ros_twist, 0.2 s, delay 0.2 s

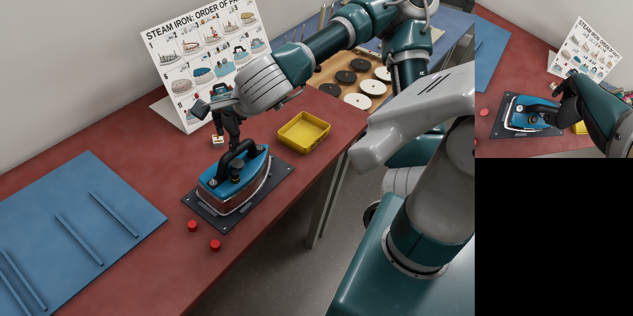R 436 -134 192, 0 0 -100, 88 -47 0, 25, tips 15 19 125, 15 74 125, 7 44 74, -10 40 66, -22 39 60. Base. Camera 113 308 707, 38 -57 -72, -83 -56 0

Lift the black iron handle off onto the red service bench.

twist: {linear: {x: -0.004, y: -0.057, z: -0.023}, angular: {x: 0.00, y: 0.00, z: 0.53}}
gripper: {position: 0.024}
thumb: {thumb_x: 0.000, thumb_y: 0.000, thumb_z: 0.000}
index: {index_x: 0.000, index_y: 0.000, index_z: 0.000}
middle: {middle_x: 0.000, middle_y: 0.000, middle_z: 0.000}
ring: {ring_x: 0.000, ring_y: 0.000, ring_z: 0.000}
little: {little_x: 0.000, little_y: 0.000, little_z: 0.000}
cmd_vel: {linear: {x: 0.000, y: 0.000}, angular: {z: 0.00}}
